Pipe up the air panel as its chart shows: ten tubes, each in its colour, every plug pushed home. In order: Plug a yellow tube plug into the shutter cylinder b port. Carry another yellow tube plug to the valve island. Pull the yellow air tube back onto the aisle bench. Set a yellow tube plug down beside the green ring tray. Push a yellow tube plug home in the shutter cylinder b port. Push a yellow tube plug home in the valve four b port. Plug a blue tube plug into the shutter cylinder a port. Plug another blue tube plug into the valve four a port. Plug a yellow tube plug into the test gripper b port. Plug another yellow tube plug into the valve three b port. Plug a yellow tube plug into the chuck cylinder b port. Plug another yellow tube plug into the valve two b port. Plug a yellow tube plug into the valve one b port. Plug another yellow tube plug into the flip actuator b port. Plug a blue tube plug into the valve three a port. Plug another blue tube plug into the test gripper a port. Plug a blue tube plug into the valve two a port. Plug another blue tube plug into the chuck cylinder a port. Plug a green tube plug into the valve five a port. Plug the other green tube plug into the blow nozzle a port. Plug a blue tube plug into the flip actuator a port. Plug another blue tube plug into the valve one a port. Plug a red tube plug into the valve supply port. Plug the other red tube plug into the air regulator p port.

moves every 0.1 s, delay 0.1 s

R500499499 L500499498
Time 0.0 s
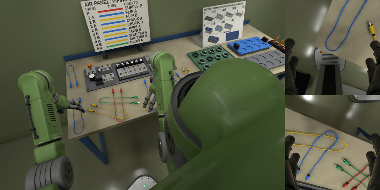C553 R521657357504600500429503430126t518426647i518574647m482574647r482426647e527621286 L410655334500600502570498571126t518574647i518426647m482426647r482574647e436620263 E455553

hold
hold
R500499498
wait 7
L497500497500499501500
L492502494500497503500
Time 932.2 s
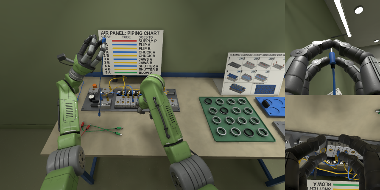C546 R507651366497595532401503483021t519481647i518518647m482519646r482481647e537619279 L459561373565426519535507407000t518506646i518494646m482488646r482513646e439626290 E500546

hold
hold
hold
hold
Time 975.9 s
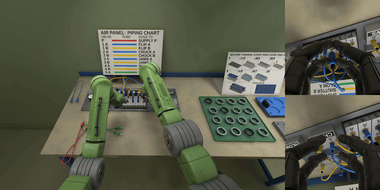C546 R515657391510597523405502531021t518482647i518518647m482518647r482481647e533606301 L467655378512590542407495537000t518506646i518494646m482488646r482513646e456634285 E500546

R509486484502488499500 L505509517505503501500
R511488486501488499500 L506509517504502501500
R513490488501488500500 L506508517
R514491489501488500500 L506508517
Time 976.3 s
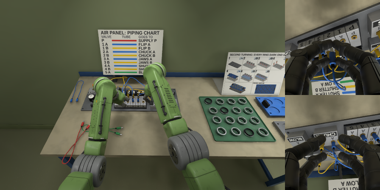C546 R517652385507596528401503515021t518481647i518518647m482518647r482481647e536609293 L469659386513587547409492541000t518506646i518494646m482488646r482513646e456635288 E500546

R515493490501488500500 L507508518
R516493491501488500500 L506509517
R516495492501488500500 L505511514
R516497493501489500500 L504512510
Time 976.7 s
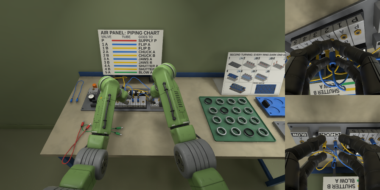C546 R523649381501595531400502497021t518481647i518518647m482518647r482481647e541612288 L471663394513587547409491541000t518506646i518494646m482488646r482513646e457632293 E500546

R512498495501491500500 L503511504
R509497497500494500500 L501509500
R505498498500497500500
L499502499
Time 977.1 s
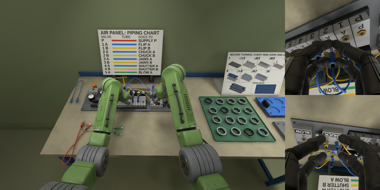C546 R528648379497595531401502484021t518481647i518518647m482518647r482481647e544613286 L472668397513587548409491541000t518506646i518494646m482488646r482513646e458632294 E500546

hold
hold
hold
hold
L501498498498500500500
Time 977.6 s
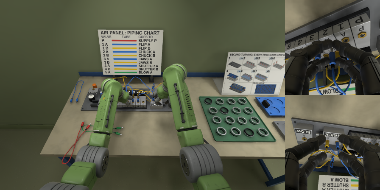C546 R529648379497595532401502483021t518481647i518518647m482518647r482481647e544613286 L472668397513587548409491541000t518506646i518494646m482488646r482513646e458632294 E500546

L501498498496500501500
L500498499495501502500
L500498499495501502500
hold
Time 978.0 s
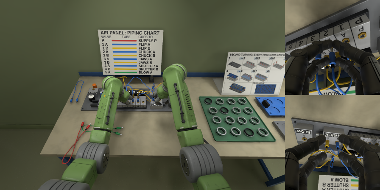C546 R529648379497595532401502484021t518481647i518518647m482518647r482481647e544613286 L472668397512590543410492542000t518506646i518494646m482488646r482513646e458630296 E500546

hold
R500499498
hold
hold
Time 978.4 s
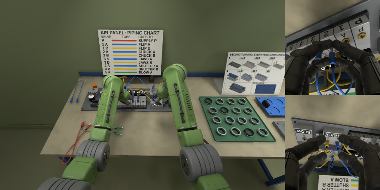C546 R529648379497595532401502484021t518481647i518518647m482518647r482481647e544613286 L472668397511590541410492542000t518506646i518494646m482488646r482513646e458629297 E500546

L500500499
L501501499
L501502499
L500503499
L499504499
